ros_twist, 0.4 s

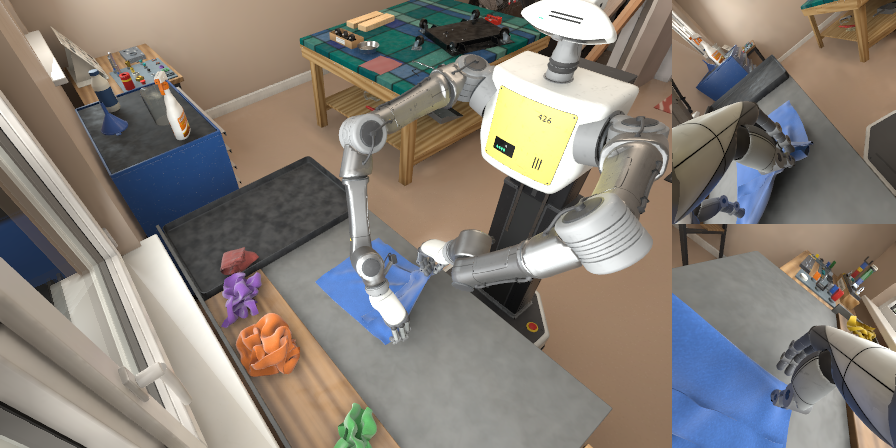R 614 45 40, -1 -5 -100, 4 100 -5, 31, tips 15 27 134, 25 74 135, 7 74 135, -11 75 131. L 429 8 124, 0 -1 -100, -3 100 -1, 0, tips 17 -42 135, 25 -58 136, 6 -56 137, -11 -51 132. Base. Camera 1027 448 1061, -37 -59 -72, -81 59 -7

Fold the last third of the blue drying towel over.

right_twist: {linear: {x: 0.004, y: -0.003, z: -0.046}, angular: {x: 0.00, y: 0.00, z: 0.00}}
right_gripper: {position: 0.031}
right_thumb: {thumb_x: 0.000, thumb_y: 0.000, thumb_z: 0.000}
right_index: {index_x: 0.000, index_y: 0.000, index_z: 0.000}
right_middle: {middle_x: 0.000, middle_y: 0.000, middle_z: 0.000}
right_ring: {ring_x: 0.000, ring_y: 0.000, ring_z: 0.000}
left_twist: {linear: {x: 0.000, y: 0.000, z: 0.000}, angular: {x: 0.00, y: 0.00, z: 0.00}}
left_gripper: {position: 0.000}
left_thumb: {thumb_x: 0.000, thumb_y: 0.000, thumb_z: 0.000}
left_index: {index_x: 0.000, index_y: 0.000, index_z: 0.000}
left_middle: {middle_x: 0.000, middle_y: 0.000, middle_z: 0.000}
left_ring: {ring_x: 0.000, ring_y: 0.000, ring_z: 0.000}
cmd_vel: {linear: {x: 0.000, y: 0.000}, angular: {z: 0.000}}
